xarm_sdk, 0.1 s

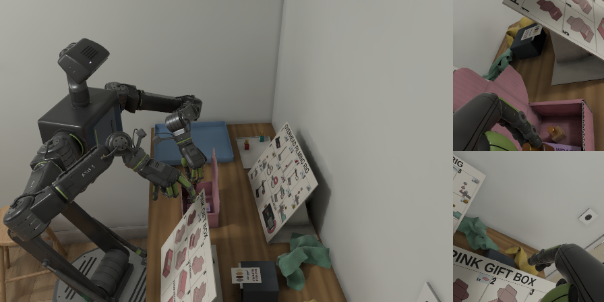R 453 -299 332, 21 0 -98, 98 0 21, 96, tips 15 -12 123, 23 106 124, 6 106 125, -10 40 66, -21 39 60. L 415 13 155, 0 0 -100, -82 58 1, 5, tips 15 -35 124, 23 -52 125, 6 -59 126, -10 -43 56, -22 -41 51. Base. Camera 784 -1213 1142, -16 81 -56, 98 21 3
right.set_servo_cartesian([452.6, -299.5, 332.0, 167.9, 0.0, 90.2])
right.set_gripper_position(850)
right.move_thumb(15.1, -12.3, 123.0)
right.move_index(23.3, 105.6, 124.3)
right.move_middle(6.1, 106.2, 125.3)
right.move_ring(-9.7, 39.8, 66.4)
right.move_little(-21.0, 38.8, 59.8)
left.set_servo_cartesian([414.9, 12.6, 154.7, 179.7, 0.1, -125.3])
left.set_gripper_position(48)
left.move_thumb(15.0, -34.9, 124.1)
left.move_index(23.4, -52.1, 124.7)
left.move_middle(5.7, -58.6, 125.7)
left.move_ring(-10.0, -43.0, 56.0)
left.move_little(-22.0, -41.5, 50.8)
base.move(0.0, 0.0, 0.0)

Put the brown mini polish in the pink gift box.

right.move_thumb(14.9, -11.9, 123.1)
right.move_index(22.6, 105.6, 124.2)
right.move_middle(5.4, 106.2, 125.3)
right.move_ring(-9.7, 39.9, 66.4)
right.move_little(-21.3, 38.7, 60.2)
left.set_servo_cartesian([425.0, -28.6, 135.4, 180.0, 0.1, -123.4])
left.set_gripper_position(0)
left.move_thumb(14.1, -45.2, 121.1)
left.move_index(23.0, -50.3, 124.3)
left.move_middle(5.8, -50.1, 121.6)
left.move_ring(-10.2, -42.6, 56.3)
left.move_little(-21.7, -41.5, 50.9)
base.move(0.1, 0.0, 0.0)
